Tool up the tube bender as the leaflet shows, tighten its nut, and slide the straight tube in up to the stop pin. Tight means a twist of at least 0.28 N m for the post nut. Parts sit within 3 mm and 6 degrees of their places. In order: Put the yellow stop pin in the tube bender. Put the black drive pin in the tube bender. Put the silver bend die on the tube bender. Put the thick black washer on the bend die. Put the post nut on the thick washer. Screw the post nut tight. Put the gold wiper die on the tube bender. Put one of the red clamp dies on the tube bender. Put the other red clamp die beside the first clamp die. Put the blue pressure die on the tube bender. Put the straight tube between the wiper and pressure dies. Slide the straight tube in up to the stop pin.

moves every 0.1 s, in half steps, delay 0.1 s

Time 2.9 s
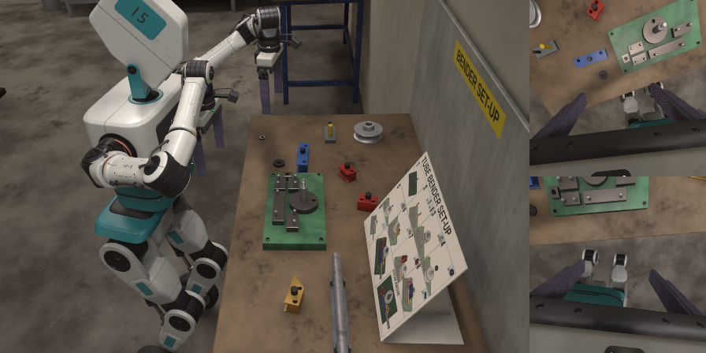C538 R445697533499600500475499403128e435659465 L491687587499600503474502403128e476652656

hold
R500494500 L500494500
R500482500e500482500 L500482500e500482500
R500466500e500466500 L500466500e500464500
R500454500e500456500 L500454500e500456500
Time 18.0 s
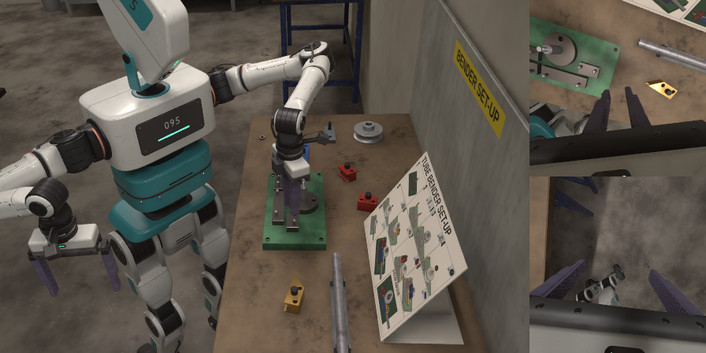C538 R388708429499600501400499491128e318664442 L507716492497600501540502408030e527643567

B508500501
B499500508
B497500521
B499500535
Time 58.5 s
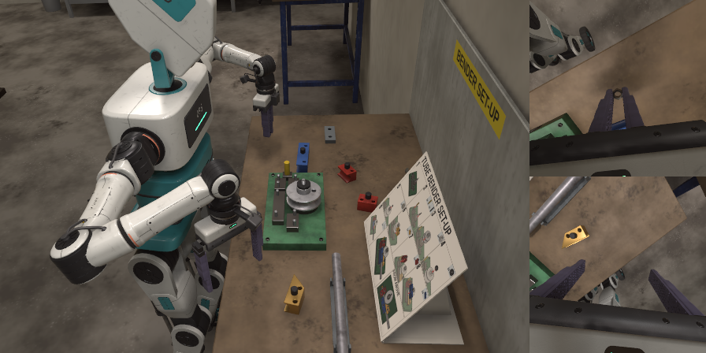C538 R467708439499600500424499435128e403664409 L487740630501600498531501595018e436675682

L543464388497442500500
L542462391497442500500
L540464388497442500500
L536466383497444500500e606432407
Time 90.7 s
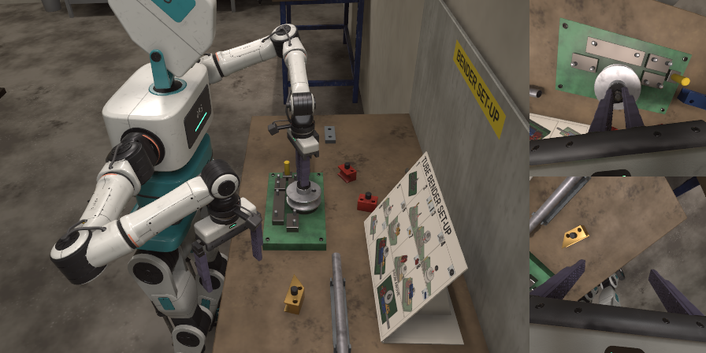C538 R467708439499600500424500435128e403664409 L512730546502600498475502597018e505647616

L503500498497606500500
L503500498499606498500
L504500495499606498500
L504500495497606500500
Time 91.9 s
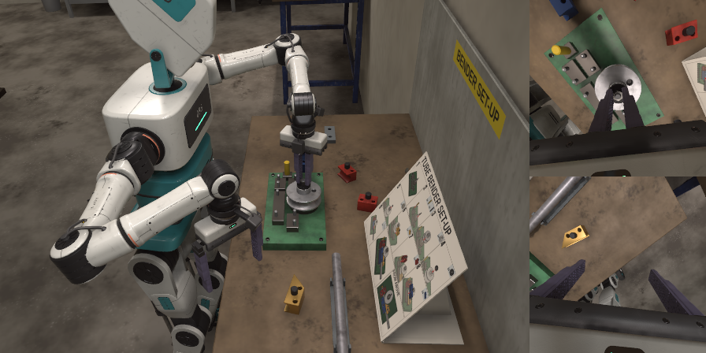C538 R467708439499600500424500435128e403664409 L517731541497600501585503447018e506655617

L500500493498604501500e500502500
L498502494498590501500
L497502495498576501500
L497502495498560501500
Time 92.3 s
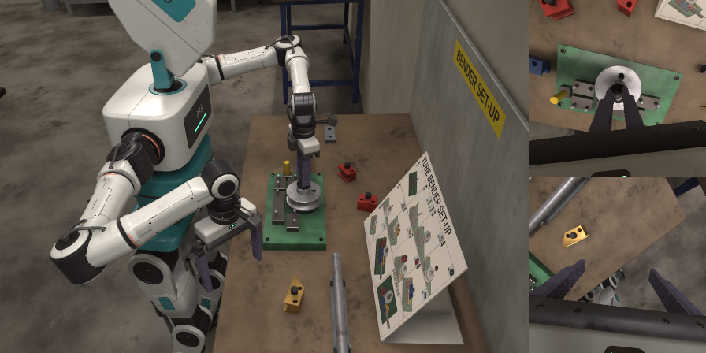C538 R467708439499600500424500435128e403664409 L515731540498600502527503404018e507656617

L497502495498546501500
L498502497498528501500
hold
hold
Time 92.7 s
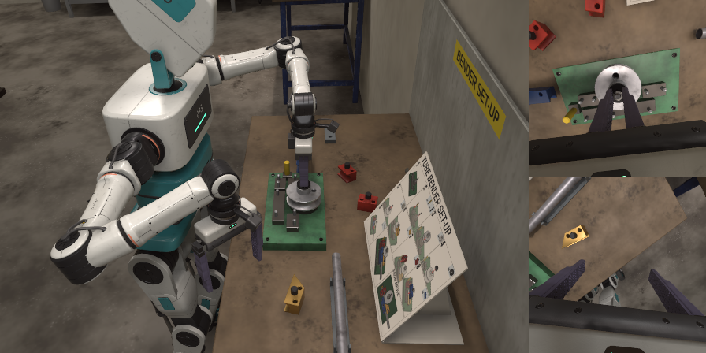C538 R467708439499600500424500435128e403664409 L514731539499600503494503400018e507657617

L498502497500516500500
L498502497500526500500
L498502497498520501500
hold
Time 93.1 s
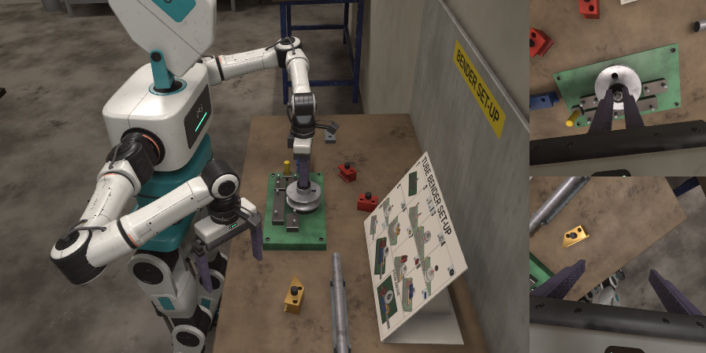C538 R467708439499600500424500435128e403664409 L514731539499600503486503401018e507657617

hold
R512510506500502500460 L498502497500504500517
R527522513500504500460 L498498497
R547536521500506500460 L498484497
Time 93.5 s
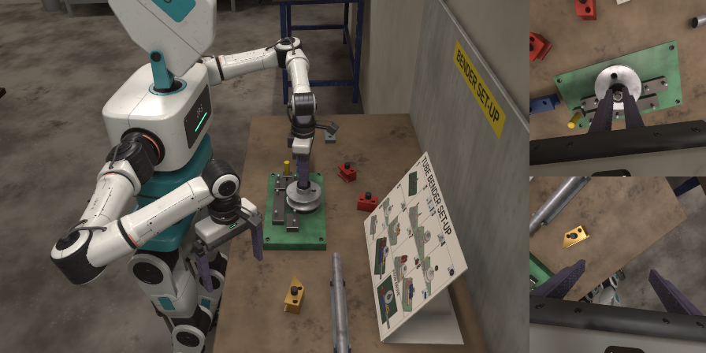C538 R468709440499600500424500435128e404664409 L514731539499600503483503401018e507657617

R563548526500510500500 L498464497
R574554535499512498460 L497434507497494500500
R580558539499512498460 L499432530500484500500
R581556540500512497460 L498450566501478502500
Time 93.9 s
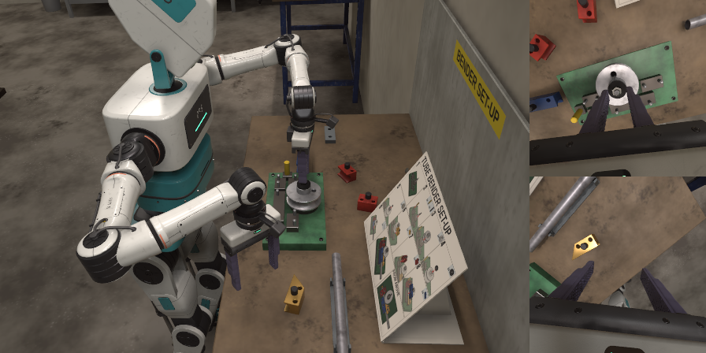C538 R481719446499600500420499441087e417664410 L513723539499600502485502401035e506654618

R577550538500510497477 L493474596501474502500e471486590
R563542533500508497500 L488490610500472500500e461496604
R549538527500508497500 L486494611500472500500e453504603
R529532513 L488494610501470502500e447510597
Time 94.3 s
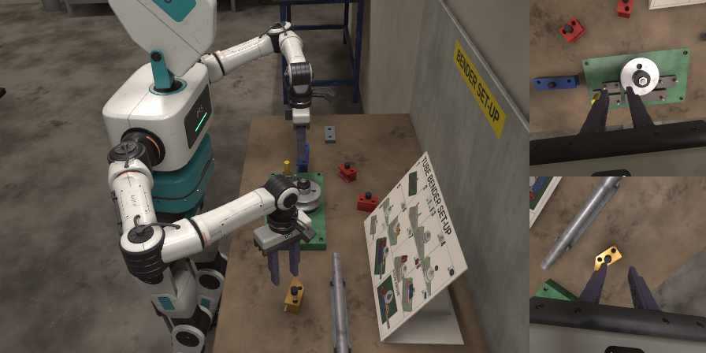C538 R497730454499600500415499447043e434666414 L513716558499600502503502400035e500651636

R515524504 L490492610501470502500e439510590
R506512501 L490492613501472502500
R501506502500500500500 L487494615501472502500
L487494613503472500500
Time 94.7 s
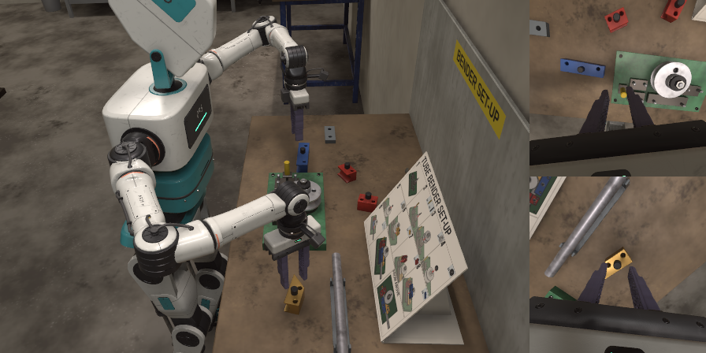C538 R501735456499600500414500449043e438668416 L511714583498600501525501403035e486653658

L489492611503472500500
L488492607501474502500
L487492603501476502500
L490492586503478500500
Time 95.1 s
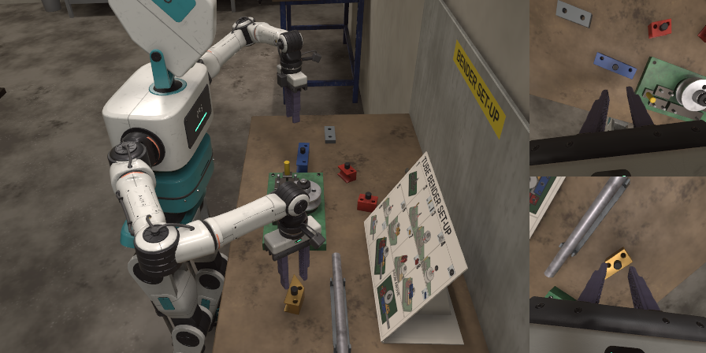C538 R501736456499600500414499449043e438668416 L509712607498600500545501411035e468660673

L493490566503482500500
L495494548503488500500
L496498532501494502500
L499500516
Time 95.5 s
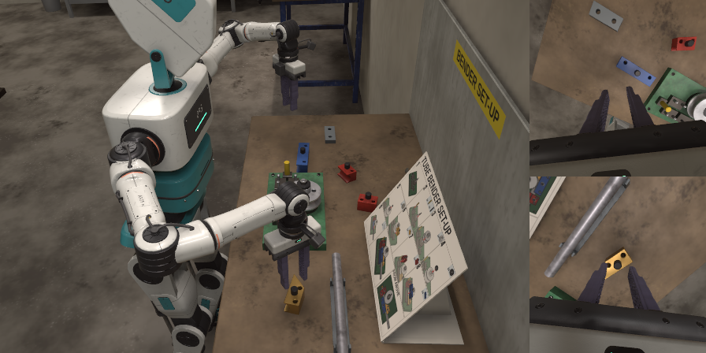C538 R501736456499600500414500449043e438668416 L508711623498600500556502417035e456664678

L501500504
hold
hold
hold
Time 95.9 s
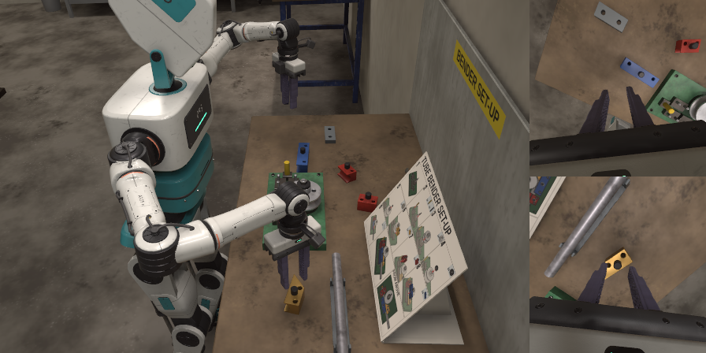C538 R501736456499600500414499449043e438668416 L508711625497600501557502418035e455664679

R498514501
R500532503
R500542500e504508502
R500542500e504506502
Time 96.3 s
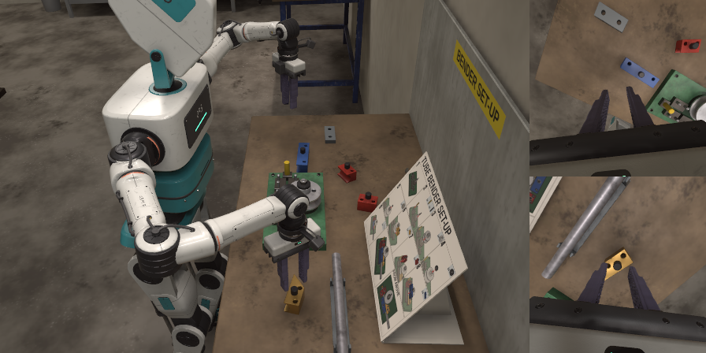C538 R501739456499600500414499449043e439669416 L508711625497600501557502418035e455664679

R500534500
R500526497 L500500500500498500500
R500514497
hold
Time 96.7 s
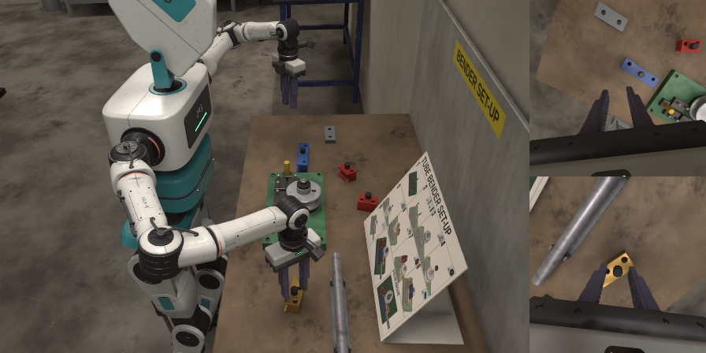C538 R501747456499600500414499449043e439670416 L508711625497600501558502418035e455664679

hold
R500500500500500500460
R500500500500500500460
R500500500500500500460
R501500502500500500461
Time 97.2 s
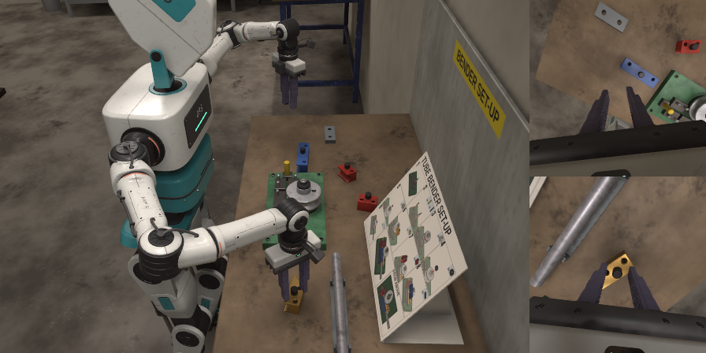C538 R501747456499600500414499449039e439671416 L508711625497600501558502418035e455664679

hold
hold
R498496501
R498486501
R500472500
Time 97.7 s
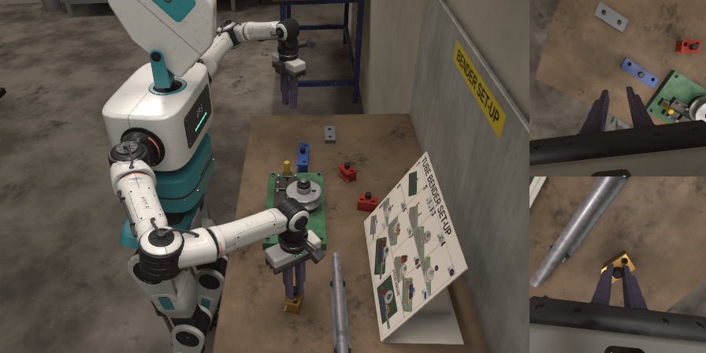C538 R501747456499600500414499449019e439671416 L508711625497600501558502418035e455664679

R502454499
R502444499
R503452498
R500470500
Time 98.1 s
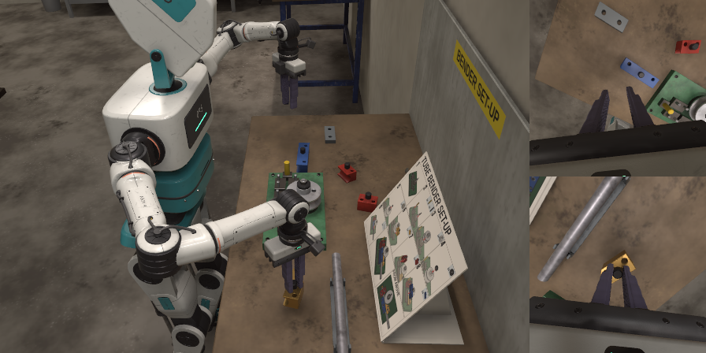C538 R501739456499600500414499449019e438668416 L508711625497600501558502418035e455664679

R500484500
hold
hold
hold
R501490519500498500500
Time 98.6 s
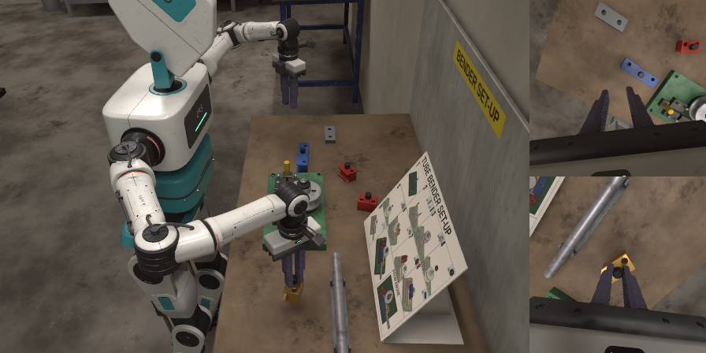C538 R501736455499600500414499449019e438667416 L508711625497600501558502418035e455664679

R499482540500496500500
R498472566500492500500
R493468583502490499500
R494466598502490499500e547482528
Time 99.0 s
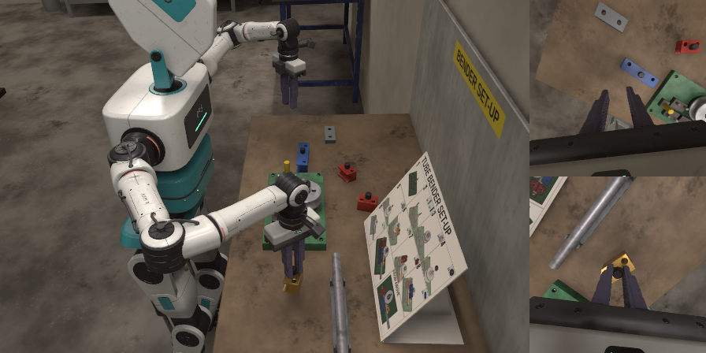C538 R501733463499600500416499446019e442666417 L508711625497600501558502418035e455664679

R496466604500490500500e560478538
R501464608500488500500e567480548
R505462610502488499500e567480555
R502460609502488499500e564478562
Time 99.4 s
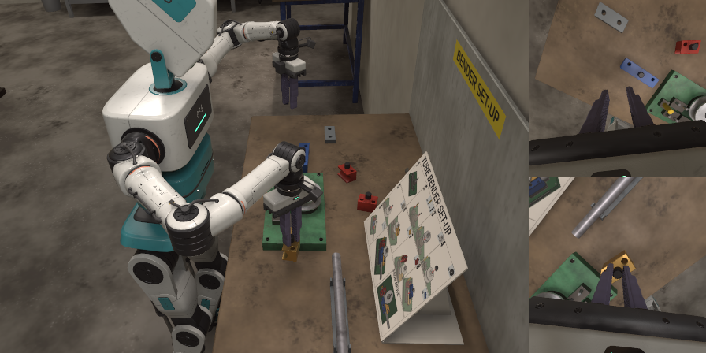C538 R501726486499600499421499439019e455663426 L508711625497600501558502418035e455664679

R500458606500488500500
R500460603500488500500
R501468598502488499500
R500490579502492499500
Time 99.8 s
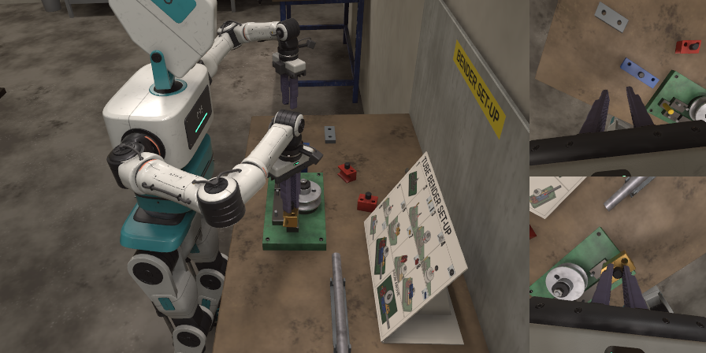C538 R501718509499600499427498432019e469658441 L508711625497600501558502418035e455664679

R499508557502494499500
R501518532
R500518510
R498510501
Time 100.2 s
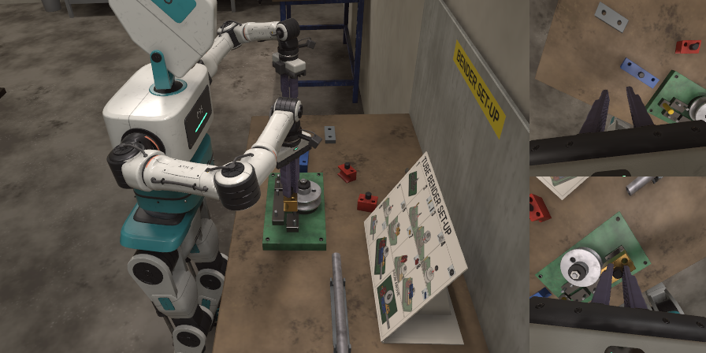C538 R501720522500600499430499429019e476658451 L508711625497600501558502418035e455664679

hold
R500496500
hold
R500498500
R501506502
